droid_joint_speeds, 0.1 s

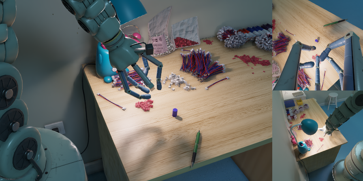R joints 43 6 4 33 -71 12 -60, 216 -398 108, -13 -49 -86, 22 83 -51, 28, tips 0 -20 191, 15 -5 133, 12 16 192, -12 16 191, -15 -5 133. Torso joints 27. Camera -365 -125 634, 72 -27 -63, -36 -93 0

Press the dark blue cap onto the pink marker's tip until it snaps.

[0.62, 0.05, 0.70, -0.15, 0.01, 0.08, -0.77, 0.84, 0.000, 0.000, 0.000, 0.000, 0.000, 0.000, 0.000, 0.000, 0.000, 0.000, 0.000, 0.000, 0.000, 0.000, 0.000, 0.000]
